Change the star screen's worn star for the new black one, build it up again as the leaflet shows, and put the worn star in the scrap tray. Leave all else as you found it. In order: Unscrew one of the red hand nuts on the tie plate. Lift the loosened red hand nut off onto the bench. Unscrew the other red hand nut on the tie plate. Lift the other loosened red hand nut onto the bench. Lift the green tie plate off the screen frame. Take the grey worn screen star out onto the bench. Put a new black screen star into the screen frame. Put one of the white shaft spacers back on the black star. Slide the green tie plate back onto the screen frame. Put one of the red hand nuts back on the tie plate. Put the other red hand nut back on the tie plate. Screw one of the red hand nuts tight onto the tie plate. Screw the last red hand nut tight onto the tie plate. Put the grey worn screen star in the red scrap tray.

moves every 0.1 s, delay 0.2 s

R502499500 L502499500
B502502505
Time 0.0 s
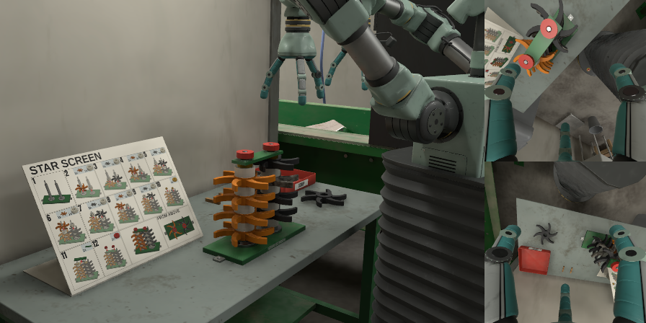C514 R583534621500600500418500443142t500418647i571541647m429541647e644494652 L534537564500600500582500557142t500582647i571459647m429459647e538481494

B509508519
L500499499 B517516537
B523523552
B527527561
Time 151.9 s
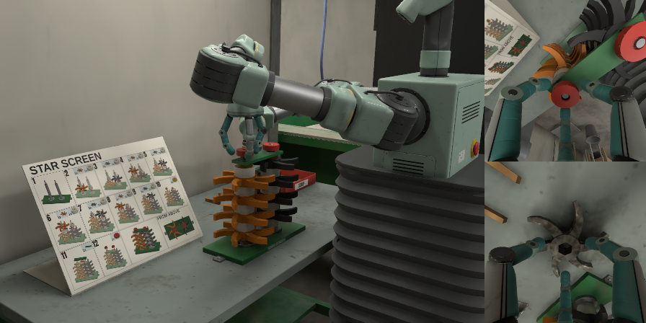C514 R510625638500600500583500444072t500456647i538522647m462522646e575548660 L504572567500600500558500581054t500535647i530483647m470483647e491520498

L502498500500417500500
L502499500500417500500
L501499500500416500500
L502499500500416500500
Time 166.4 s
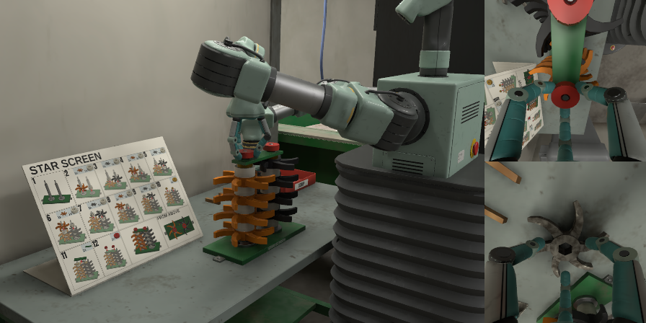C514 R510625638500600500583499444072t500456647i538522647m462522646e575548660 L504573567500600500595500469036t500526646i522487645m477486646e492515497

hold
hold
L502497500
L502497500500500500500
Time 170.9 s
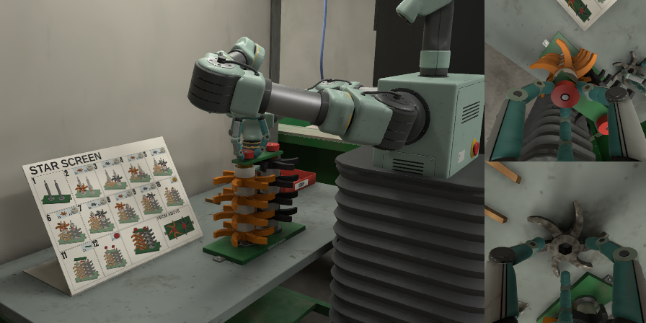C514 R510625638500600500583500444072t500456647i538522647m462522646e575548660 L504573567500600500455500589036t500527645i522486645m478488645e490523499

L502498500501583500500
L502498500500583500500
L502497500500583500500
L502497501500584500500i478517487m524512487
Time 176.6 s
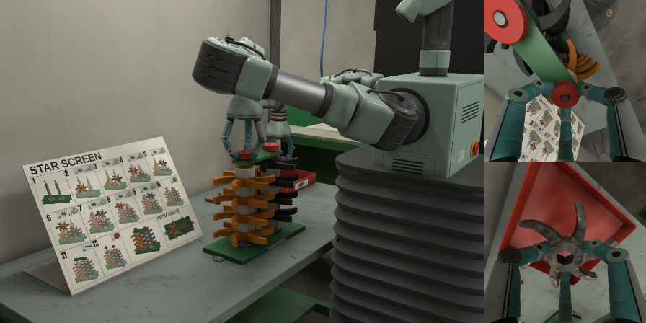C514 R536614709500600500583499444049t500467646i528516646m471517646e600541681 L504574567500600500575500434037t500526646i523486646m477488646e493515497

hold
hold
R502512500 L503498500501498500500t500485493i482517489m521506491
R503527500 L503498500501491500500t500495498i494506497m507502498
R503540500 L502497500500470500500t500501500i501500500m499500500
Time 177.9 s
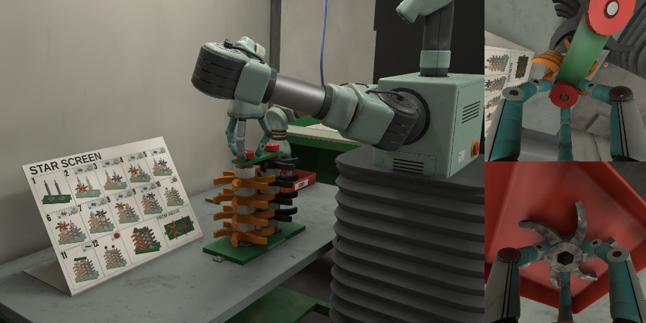C514 R536631709500600500583500444053t500466646i530517646m470517646e598553679 L504573567500600500588500548052t500534646i529483646m470483646e491518498

Rt500491500i508505500m492505500 L501499500500476500500m510505500
L501498499500516500500t500498500i496502499m504502499
Rm495503501 L501499499500548500500t500494497i489506495m511506495
L501499499500569500500t500487494i480511490m519511490
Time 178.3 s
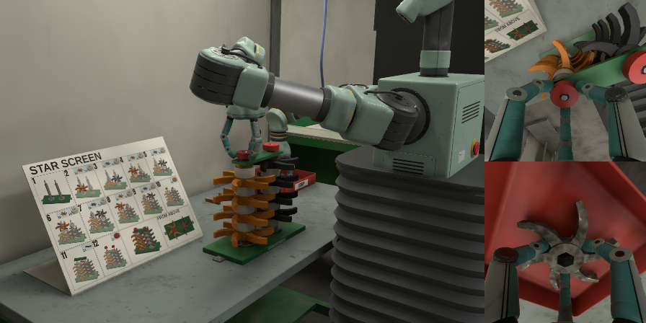C514 R536632709500600500583499444065t500459646i535520646m465520646e597553679 L504573567500600500550500587039t500526647i525486647m476486647e491520498

L501499500500579500500t500483492i479515488m522511488
L502498501500582500500t500481491i480519487m523509488
Rt500500501 L502498501500583500500i483525487m526503489
L501497500500584500500i489531488m528497490
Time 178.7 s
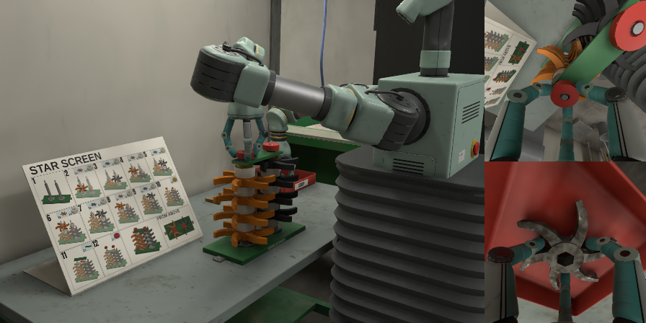C514 R536632708500600500583500444073t500456646i538522646m461522647e598553679 L504574566500600500589500545036t500526645i519480645m476493645e491518497

L501496502501581500500t500483492i493537487m526491491
L501496504501561500500t500482492i497541488m523484494
L502495506501537501500t500482493i489532490m521496492
hold
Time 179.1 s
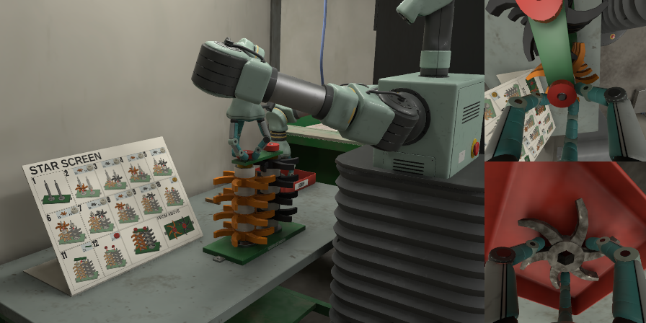C514 R536632708500600500583500444073t500456647i538522646m462522647e597553679 L504574565501600499592499461032t500522644i506470642m482506641e492516497

L506495507
hold
Lt500481492i498527493m519493494
Lt500483494i501525495m516492496
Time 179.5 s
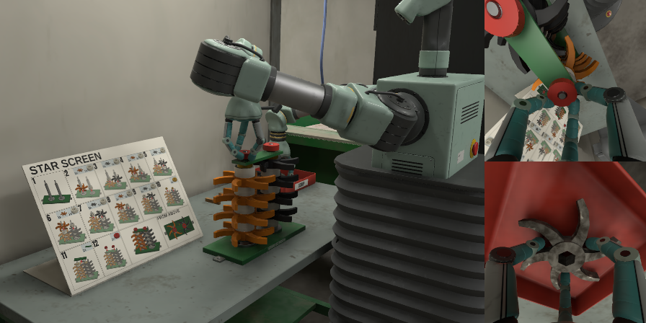C514 R536632708501600500583499444073t500456647i538522646m462522647e598553679 L503574565501600499576499435031t500524645i500474641m482507641e493515497

Lt500485494i503524496m514491497
R504499501 Lt500487495i505523497m513490498
R504500502 Lt500488496i506522499m511489499
Lt500489496i507522499m510488499
hold
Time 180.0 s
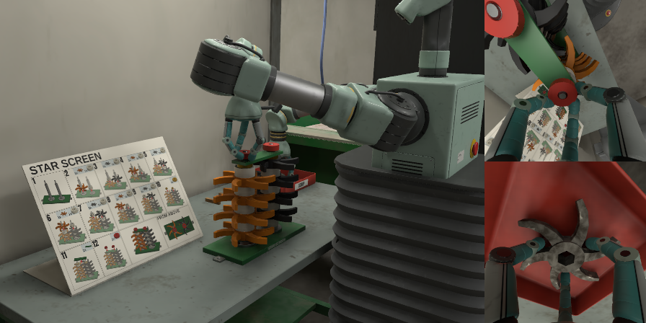C514 R536632708501600500583500444073t500456647i538522646m462522647e598553679 L503574565501600499576499435032t500525646i501473641m482507641e493515497

Lt500490496m511489499
hold
R503499500 Lt500488496i504524498m513491498
Lt500487495i503524497m514492497
R503491500 Lt500494498i499509499m506499499
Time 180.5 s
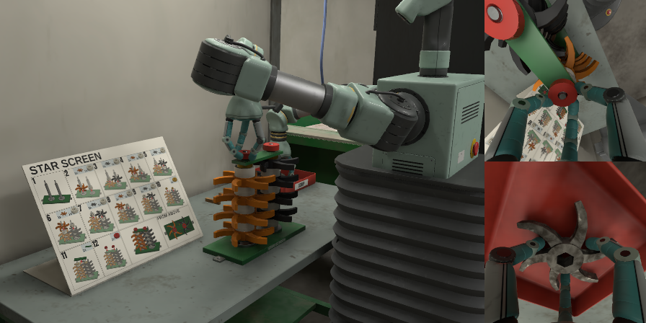C514 R536632709500600500583500444073t500456647i538522646m462522647e598553679 L503574565500600499575499434033t500525646i503473642m480505642e493515497

R503478500 L505496505t500501500i501500500m500500501
R506462496 L505495505t500502500i502499500m499499500
R512449490 L505494503t500502500i503498500m499497500
R520443481 L503487501t500503499i504498500m500496499
R528443473 L501474499501499500500t500508500i514499502m497491500
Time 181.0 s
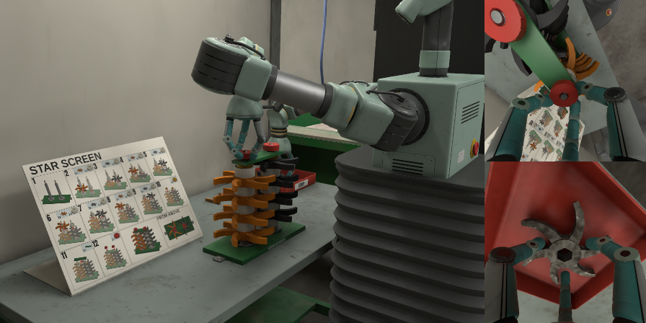C514 R537625708500600500583500444073t500456647i538522646m462522647e601547681 L504573566500600499575500433039t500527646i504472642m474506643e493514498

R531449469 L498465491500492500500t500511500i523501503m492481501
R529458472 L493463478500480500500t500507501i521505504m491482503
R522469478 L487469462500465500500t500504500m495486502
R513482486 L481478447500452500500t500501500i508506501m499492501
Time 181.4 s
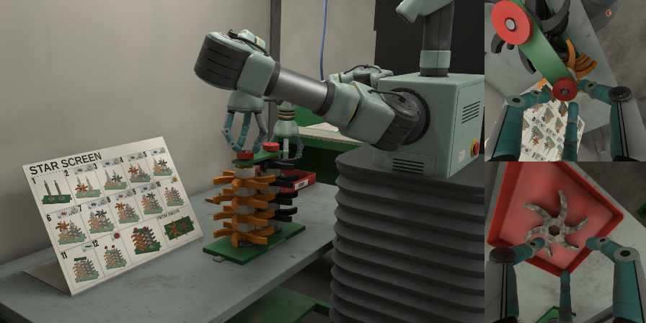C514 R543610702500600500583500444073t500456647i538522646m462522647e611537685 L504568566500600500575500434048t500534646i516471644m471497644e494512497

L477485438500443500500i505506501m501496501
L475488434500439500500m501497501
R501498499 L477490438500442500500
L481492447500451500500
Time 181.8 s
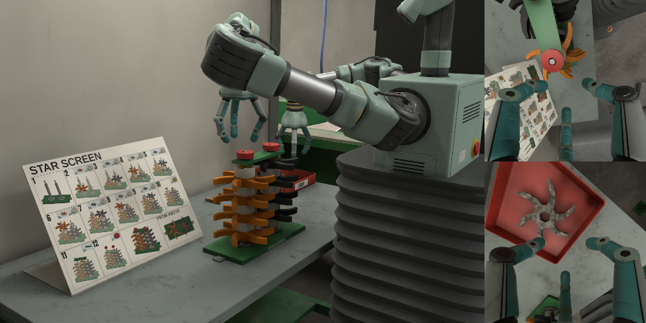C514 R548603696500600500583500444073t500456647i538522646m462522647e618532687 L498560553500600500596500473060t500538646i531478646m467483646e498512483

L487494462499465500500
L493496478499479500500
hold
hold
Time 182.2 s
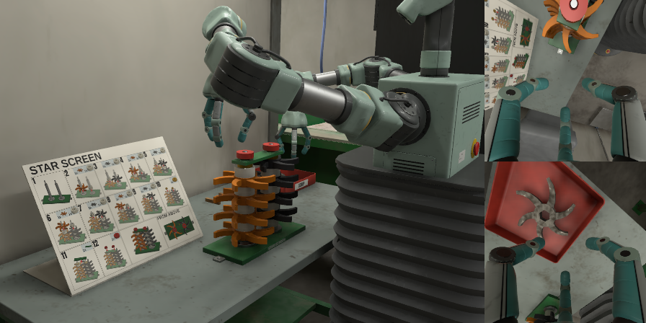C514 R548603696500600500583500444073t500456647i538522646m462522647e618532687 L491557535500600501596500528060t500538646i533481647m467481647e503518468

hold
hold
hold
hold
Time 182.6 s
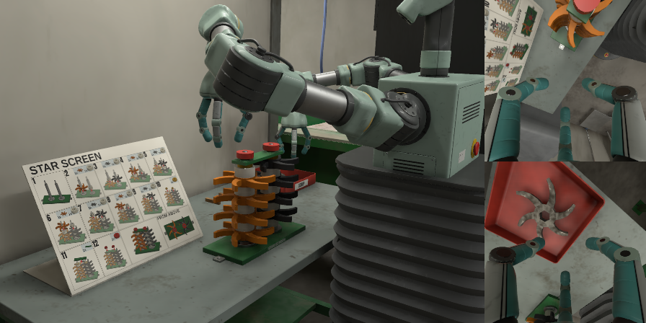C514 R548603696500600500583499444073t500456647i538522646m462522647e618532687 L490557533500600500593500537060t500538646i533481647m467481647e504518466

R501498499
R500498499
hold
hold
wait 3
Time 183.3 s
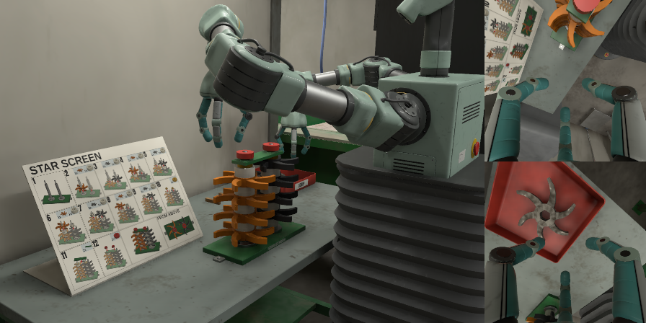C514 R548603696500600500583500444073t500456647i538522646m462522647e617531687 L490557533500600500593500537060t500538646i533481647m467481647e504518467

hold
hold
hold
hold
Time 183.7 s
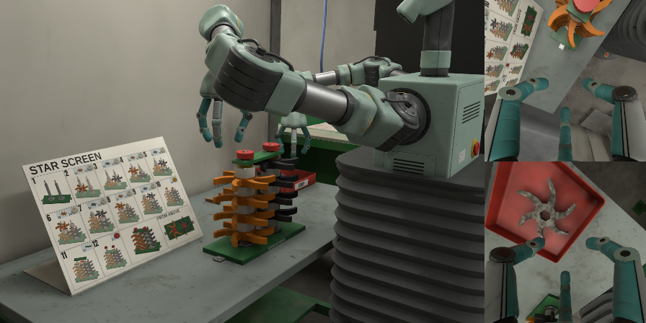C514 R548603696500600500583500444073t500456647i538522646m462522647e617531687 L490557533500600500593500537060t500538646i533481647m467481647e504518467

hold
hold
hold
hold
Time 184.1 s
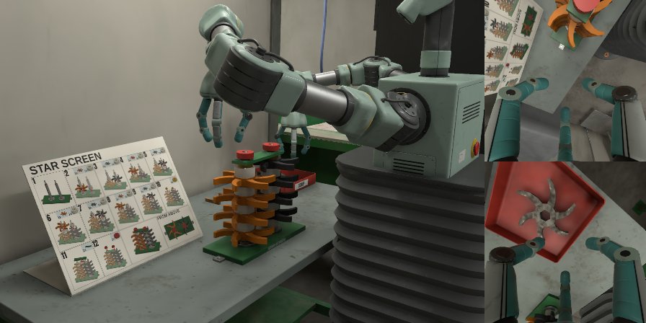C514 R548603696500600500583500444073t500456647i538522646m462522647e617531687 L490557533500600500593500537060t500538646i533481647m467481647e504518467

done
